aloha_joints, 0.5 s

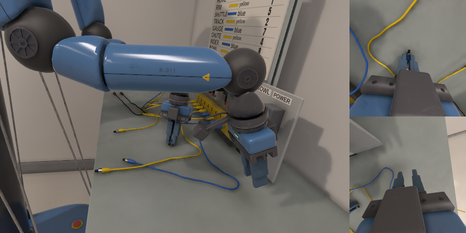R joints 3 18 77 5 -73 -12, 632 -224 104, 38 6 -92, 16 -99 0, 25. L joints -18 11 74 10 -85 -92, 467 50 20, -6 -17 -98, -95 32 0, 10. Torso joints 789. Base. Camera 430 -582 362, 6 92 -38, 99 -1 12
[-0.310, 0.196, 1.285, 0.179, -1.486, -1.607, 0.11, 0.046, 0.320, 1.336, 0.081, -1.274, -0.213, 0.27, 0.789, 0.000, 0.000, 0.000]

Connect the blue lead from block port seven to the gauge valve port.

[-0.302, 0.138, 1.507, 0.175, -1.612, -1.395, 0.00, 0.046, 0.320, 1.335, 0.081, -1.274, -0.213, 0.27, 0.789, 0.000, 0.000, 0.000]
